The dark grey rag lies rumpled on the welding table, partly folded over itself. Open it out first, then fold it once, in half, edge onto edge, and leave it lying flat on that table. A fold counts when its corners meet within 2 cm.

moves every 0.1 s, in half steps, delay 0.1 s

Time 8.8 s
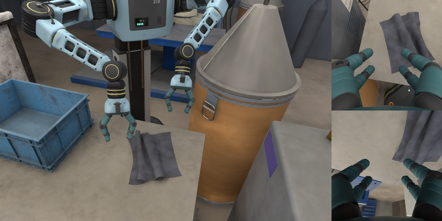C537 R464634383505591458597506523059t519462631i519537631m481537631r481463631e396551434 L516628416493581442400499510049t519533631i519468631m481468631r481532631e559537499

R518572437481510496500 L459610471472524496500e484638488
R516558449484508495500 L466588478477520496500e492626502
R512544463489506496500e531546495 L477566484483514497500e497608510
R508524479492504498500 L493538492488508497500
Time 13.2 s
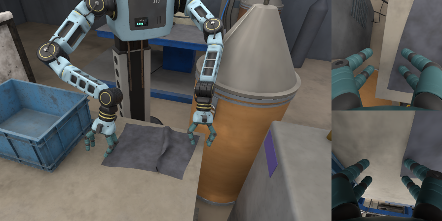C537 R441661393476592469595515472060t519462631i519538631m481537631r481463631e390590450 L543661409499588452401505511049t519533631i519468631m481468631r481531631e557573499

R470504508504500505500 L510508503505496496500r500496500
R483504506i500498500
hold
Ri500499500 Lr500496500
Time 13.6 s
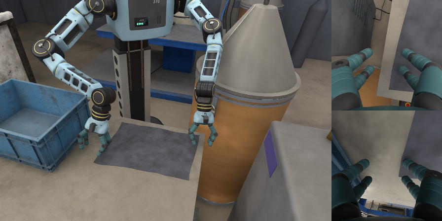C537 R433661395475592471595517472057t519462631i519535631m481537631r481463631e386588451 L545661409501590455400505508049t519533631i519468631m481468631r481532631e556573499

Ri500500501 Lr500497500
hold
Ri500501500
R499492502i500501500 L502494504r500497501
R499468502i500502500 L502472504
R515450495499500502500t500512500i500488500m500488500r500512500 L488454509t500488500i500512500m500512500r500488500
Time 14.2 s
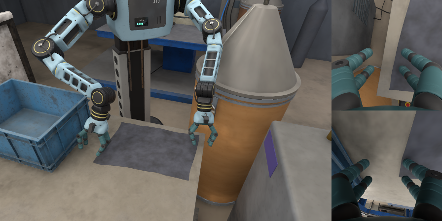C537 R433660395475592471594517472058t519462631i519536631m481537631r481463631e386587451 L545661409501590456400505508049t519533631i519468631m481468631r481532631e556573499

R543442486495498497500 L461448519500502500500
R574456476491496495500t500512500i500488500m500488500r500512500 L431458532502504501500t500488500i500511500m500511500r500494499
R601476466489492491500t500508500i500493500m500492500r500508500 L409474537503506502500t500495500i500504500m500504500r500496500
R615492458489492491500t500508498i500487497m500488497r500512497 L397488542504506505500t500498499i500503499m500503499r500495499
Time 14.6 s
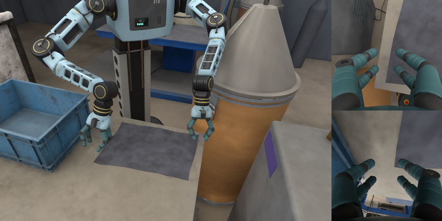C537 R438653392476592469595516473037t519473631i519526631m481527631r481473631e388587449 L540654411501590456401506509028t519522631i519478631m481478631r481522631e560566499

R620502456487490490500t500504500i500495500m500496500r500504500 L390498542504508505500t500492497i500513496m500513496r500485496
R623504456485492489500t500505499i500491498m500492498r500508498 L386502545504508505500t500496499i500505499m500505499r500496499
R622504457485490489500t500515495i500478491m500478491r500522491 L386502545504508505500t500492498i500510497m500510497r500491497
R619502458485490489500t500503500i500494499m500494499r500506499 L389502544504506505500t500504502i500495502m500495502r500507502
